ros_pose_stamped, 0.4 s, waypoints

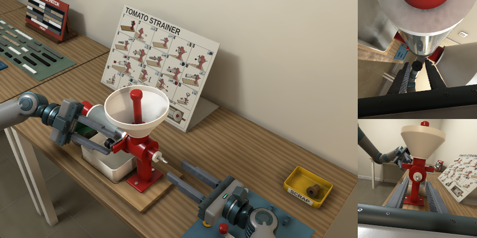R 586 -100 156, 0 100 0, 100 0 0, 46. L 523 109 173, 30 -93 -22, 58 0 81, 41. Base. Camera 93 -508 888, 58 49 -65, 65 -76 2
right_pose: {position: {x: 0.5864, y: -0.0996, z: 0.1556}, orientation: {x: -0.501, y: -0.499, z: -0.500, w: 0.500}}
right_gripper: {position: 0.0464}
left_pose: {position: {x: 0.5235, y: 0.1086, z: 0.1730}, orientation: {x: 0.703, y: 0.339, z: -0.086, w: 0.619}}
left_gripper: {position: 0.0415}
base: {forward: 0.0000, left: 0.0000, turn_left: 0.000}

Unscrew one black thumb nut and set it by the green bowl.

right_pose: {position: {x: 0.5855, y: -0.0990, z: 0.1560}, orientation: {x: -0.501, y: -0.500, z: -0.500, w: 0.500}}
left_pose: {position: {x: 0.5018, y: 0.1080, z: 0.1838}, orientation: {x: 0.707, y: 0.292, z: -0.035, w: 0.644}}
left_gripper: {position: 0.0284}
base: {forward: 0.0000, left: 0.0001, turn_left: 0.000}
